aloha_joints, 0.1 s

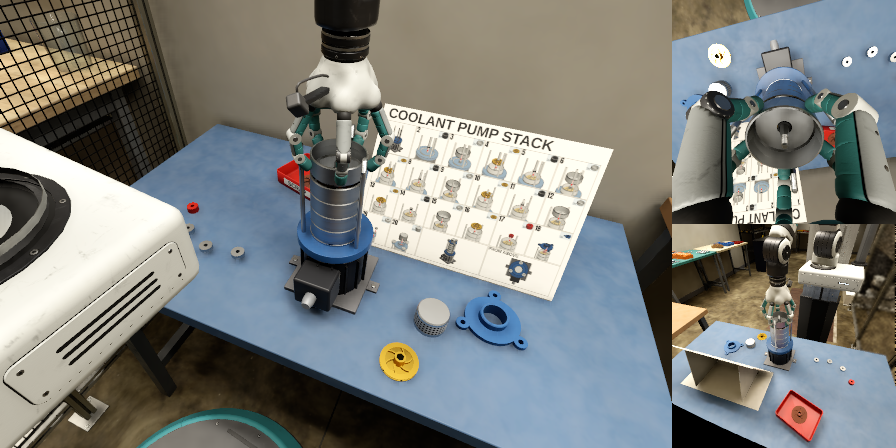R joints 13 17 127 0 36 -44, 460 -89 284, 0 0 -100, 86 51 0, 85, tips 0 -51 147, 49 -15 147, 30 41 146, -29 40 147, -47 -15 147. Torso joints 804. Base. Camera 34 -304 584, 66 33 -68, 48 -88 3
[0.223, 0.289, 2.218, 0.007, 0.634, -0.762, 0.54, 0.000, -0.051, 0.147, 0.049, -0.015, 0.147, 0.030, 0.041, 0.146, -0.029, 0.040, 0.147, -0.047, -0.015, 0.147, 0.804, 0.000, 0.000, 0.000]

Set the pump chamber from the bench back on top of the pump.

[0.224, 0.302, 2.221, 0.007, 0.616, -0.762, 0.44, 0.000, -0.036, 0.144, 0.027, -0.009, 0.142, 0.017, 0.024, 0.142, -0.017, 0.023, 0.142, -0.027, -0.008, 0.142, 0.805, 0.000, 0.000, 0.000]
